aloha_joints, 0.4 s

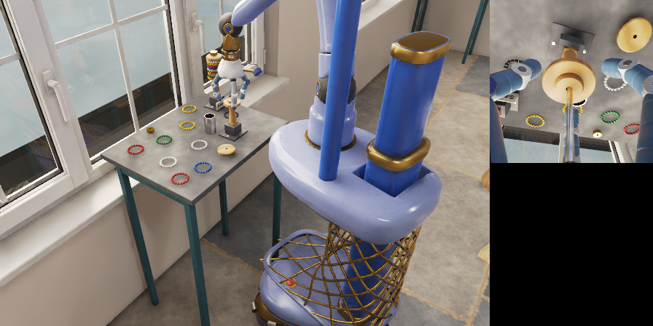R joints 37 18 64 125 -20 48 -49, 388 128 939, 1 2 -100, 1 100 2, 71, tips 0 -43 146, 38 22 146, -38 22 146. Torso joints 499. Base. Camera -609 891 1609, 62 -51 -60, -64 -76 -2
[0.637, 0.311, 1.124, 2.175, -0.356, 0.841, -0.858, 0.50, 0.000, -0.043, 0.146, 0.038, 0.022, 0.146, -0.038, 0.022, 0.146, 0.499, 0.000, 0.000, 0.000]

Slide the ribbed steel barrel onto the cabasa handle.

[0.636, 0.256, 1.113, 2.151, -0.293, 0.878, -0.760, 0.46, 0.000, -0.040, 0.145, 0.033, 0.019, 0.145, -0.033, 0.019, 0.145, 0.499, 0.000, 0.000, 0.000]
